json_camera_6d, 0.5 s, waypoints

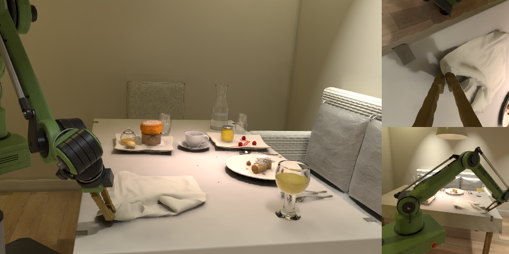R -213 223 1037, 10 67 74, 0 -74 67, 1. Camera 499, 6 -97 -22
{"arm": {"position": [-0.213, 0.223, 1.037], "rotation": [-0.995, 0.070, 0.072, -0.004, -0.741, 0.671], "gripper": 0.001}}

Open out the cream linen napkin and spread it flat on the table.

{"arm": {"position": [-0.215, 0.222, 1.033], "rotation": [-0.995, 0.072, 0.073, -0.005, -0.743, 0.669], "gripper": 0.029}}
